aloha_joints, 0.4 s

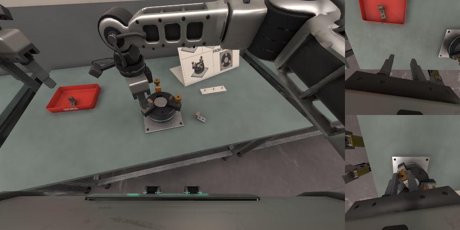R joints 97 -4 -94 84 -82 86 151, 377 103 996, -1 0 -100, 90 43 -1, 24. L joints 95 77 -75 111 -82 108 -146, 369 369 1083, 0 0 -100, -1 -100 0, 45. Torso joints 433. Base. Head 0 55. Camera 112 0 1295, 57 0 -82, 0 -100 0
[1.665, 1.352, -1.316, 1.932, -1.426, 1.884, -2.545, 0.40, 1.695, -0.067, -1.646, 1.460, -1.429, 1.506, 2.642, 0.22, 0.433, 0.000, 0.000, 0.000, 0.001, 0.961]

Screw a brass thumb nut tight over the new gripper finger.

[1.665, 1.352, -1.316, 1.932, -1.427, 1.884, -2.545, 0.40, 1.695, -0.067, -1.645, 1.460, -1.430, 1.506, 2.641, 0.34, 0.433, 0.000, 0.000, 0.000, 0.001, 0.961]
